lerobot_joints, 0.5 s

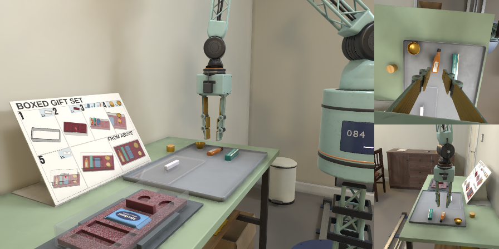R joints 62 43 129 5 7 116, 305 -517 95, 1 0 -100, 5 100 0, 42. Torso joints 221. Base. Camera 1323 -53 328, -85 -49 -17, -50 87 -1
{"j1.pos": 62.3, "j2.pos": 43.0, "j3.pos": 129.5, "j4.pos": 4.9, "j5.pos": 7.0, "j6.pos": 115.6, "grip.pos": 24, "t1.pos": 220.9, "forward.pos": 0.0, "left.pos": 0.0, "turn_left.pos": 0.0}

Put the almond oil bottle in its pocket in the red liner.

{"j1.pos": 63.8, "j2.pos": 45.7, "j3.pos": 129.8, "j4.pos": -0.5, "j5.pos": 4.5, "j6.pos": 123.4, "grip.pos": 24, "t1.pos": 220.9, "forward.pos": 0.1, "left.pos": 0.0, "turn_left.pos": 0.0}
